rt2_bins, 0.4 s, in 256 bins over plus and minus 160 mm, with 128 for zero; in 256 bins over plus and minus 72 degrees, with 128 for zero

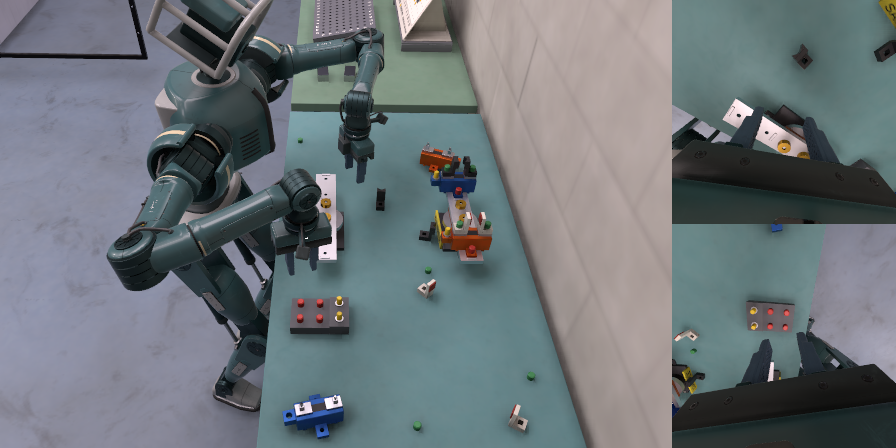R 338 -340 224, -1 0 -100, -85 -53 1, 36. L 356 83 141, 0 0 -100, 64 -77 0, 56. Base. Camera 581 -1073 1110, -16 69 -70, 97 24 2

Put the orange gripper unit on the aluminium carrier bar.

0 128 128 128 128 128 128 172 176 189 131 127 128 197 124 128 128 128
